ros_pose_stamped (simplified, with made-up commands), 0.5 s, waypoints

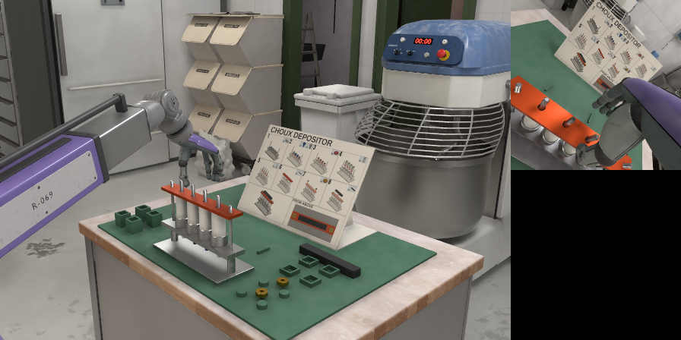R 719 245 1134, 0 0 -100, 100 0 0, 60, tips 15 10 122, 21 85 123, 4 86 123, -12 86 119, -28 87 105. Base. Camera -36 -784 1550, 65 70 -30, 74 -68 0
pose: {position: {x: 0.7192, y: 0.2454, z: 1.1335}, orientation: {x: 0.706, y: 0.708, z: -0.002, w: 0.000}}
gripper: {position: 0.0604}
thumb: {thumb_x: 0.0152, thumb_y: 0.0098, thumb_z: 0.1222}
index: {index_x: 0.0211, index_y: 0.0849, index_z: 0.1230}
middle: {middle_x: 0.0040, middle_y: 0.0855, middle_z: 0.1232}
ring: {ring_x: -0.0124, ring_y: 0.0859, ring_z: 0.1195}
little: {little_x: -0.0278, little_y: 0.0869, little_z: 0.1050}
base: {forward: 0.0000, left: 0.0000, turn_left: 0.000}

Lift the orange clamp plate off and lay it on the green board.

pose: {position: {x: 0.7192, y: 0.2442, z: 1.0813}, orientation: {x: 0.706, y: 0.708, z: -0.001, w: -0.002}}
gripper: {position: 0.0606}
thumb: {thumb_x: 0.0153, thumb_y: 0.0095, thumb_z: 0.1222}
index: {index_x: 0.0211, index_y: 0.0850, index_z: 0.1230}
middle: {middle_x: 0.0040, middle_y: 0.0857, middle_z: 0.1232}
ring: {ring_x: -0.0125, ring_y: 0.0856, ring_z: 0.1195}
little: {little_x: -0.0278, little_y: 0.0869, little_z: 0.1053}
base: {forward: 0.0000, left: -0.0002, turn_left: 0.000}
